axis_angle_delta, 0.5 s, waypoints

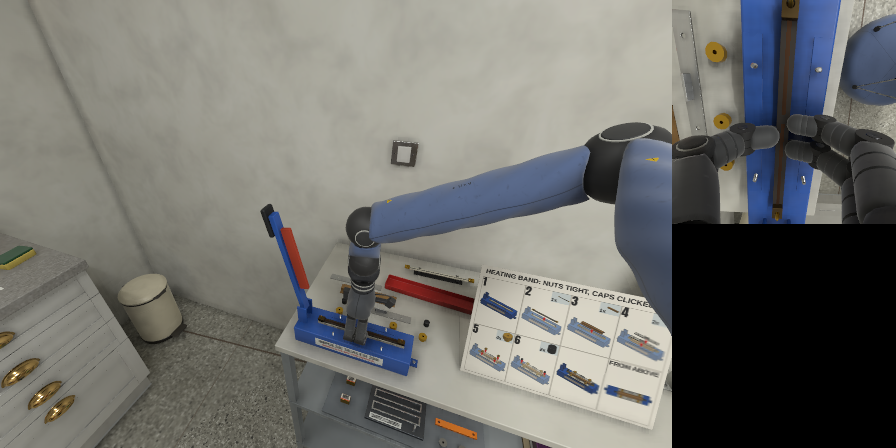R 668 29 73, 0 0 -100, -98 19 0, 7, tips 0 -17 159, 15 12 160, -15 12 160. Camera 146 11 767, 83 14 -54, 16 -99 0

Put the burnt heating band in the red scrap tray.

position: 0.3 -0.2 2.1; gripper: 0.0; thumb: 0.0 0.6 -0.3; index: 0.0 -0.4 -0.2; middle: 0.0 -0.4 -0.2
